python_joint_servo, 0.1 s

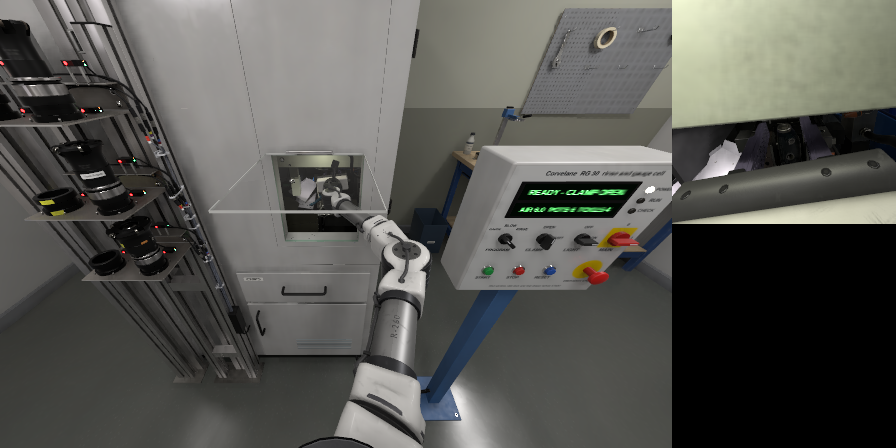R joints 28 92 -96 58 -3 -30 -88, 1127 13 275, 100 1 0, 1 -99 12, 42. Torso joints 681. Base. Head 0 34. Camera 259 0 620, 82 0 -57, 0 -100 0
arm.servo_j([0.484, 1.604, -1.680, 1.009, -0.051, -0.517, -1.533])
arm.gripper.move(0.042)
torso.move(0.681)
base.move(0.000, 0.000, 0.000)
head.move(0.000, 0.602)

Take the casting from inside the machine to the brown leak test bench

arm.servo_j([0.474, 1.595, -1.678, 0.987, -0.063, -0.507, -1.529])
